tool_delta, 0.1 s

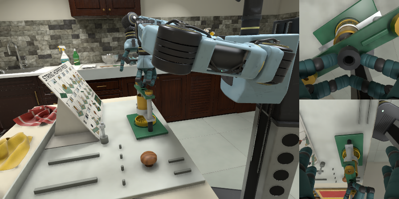R -78 136 853, 5 97 -25, 98 0 21, 112, tips 18 -66 131, 19 66 131, -19 66 131, -19 -66 131. L -16 194 679, 0 100 0, 25 0 97, 24, tips 19 20 108, 19 -20 108, -19 -5 108, -19 6 108. Base. Camera 377, -1 34 94, 100 4 0

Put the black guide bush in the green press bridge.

R500500500500500500500t500500500i500500500m500500500r500500500 L500500502500500500486t500496498i500508496m500506496r500494496 B500500500
